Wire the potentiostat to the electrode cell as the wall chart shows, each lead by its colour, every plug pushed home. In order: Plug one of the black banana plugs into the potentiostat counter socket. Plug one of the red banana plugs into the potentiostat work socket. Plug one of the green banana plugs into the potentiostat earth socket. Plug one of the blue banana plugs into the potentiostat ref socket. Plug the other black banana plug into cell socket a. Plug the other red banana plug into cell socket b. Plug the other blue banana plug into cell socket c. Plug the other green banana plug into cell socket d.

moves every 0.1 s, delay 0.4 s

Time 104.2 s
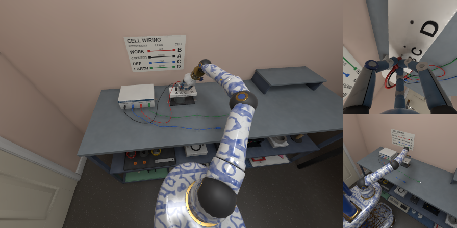C550 R522644434458584534476525406004t500486645i503502642m489507646e568587335

Rt499515493
Rt499515492
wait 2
R500502500t499521487i490493492m521480481
R500503501t499522487i489493492m522480480
R500503501t499522487m523479480
R499504501t499522487
R498508501t499521487i490492492
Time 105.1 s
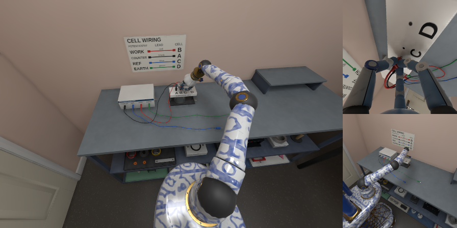C550 R522645434458584534476525406004t500486646i503501642m489506646e569587335

R497511502t499521487
R498513502t499521488
R498515502t499520488i491493493m523480480
R498512502i484492487m526486481
hold
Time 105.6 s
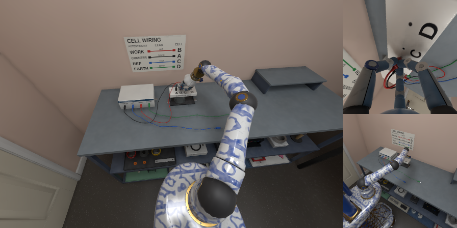C550 R521646434458584534476526406003t500486645i502500641m489506646e569588336

hold
hold
hold
R498506502t500510495i493496495m513491492
R499503501t500499500i499500500m500499500
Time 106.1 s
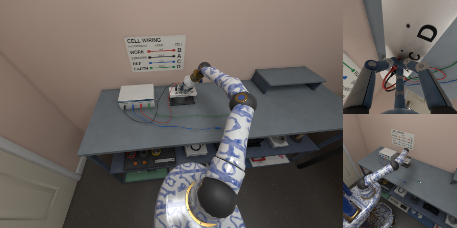C550 R521648435458584534476526406001t500487645i500500639m490507645e569589336

R499502501i501500500m499500500
R499500500t500499500i502501500m499500500
R500499500t500498500i503502501m499500500
R502499499t500498500i503502501m498501500
R506497495t500497500i503502501m497501500
R513495489500500499500i502501500m497501499
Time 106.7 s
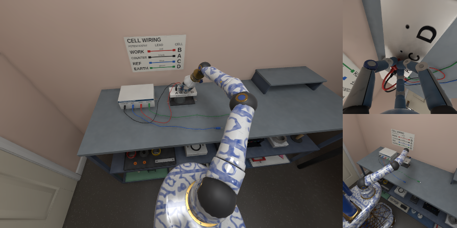C550 R522648434458584534476525406003t500485645i500500639m489508646e569588335

R524492479500499497500i507504503m496501500
R531490470501498494500t500499501i510506505
R532492465501496487500t500498501i511506505m497501501
R527495464501493480500i508505504
R522498466501492475500i505503502
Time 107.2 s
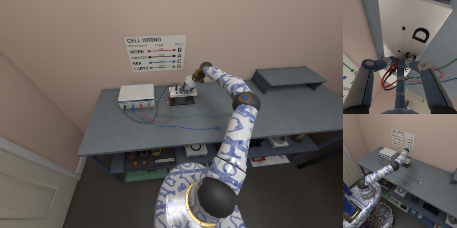C550 R524647432458585533476525406010t500482645i504502640m486510646e572586333

R520498468500492474500i503502501m499500500
R518499469498491473500i502501501
R516500469496491473500
R514500470495491473500
R514501471494491473500
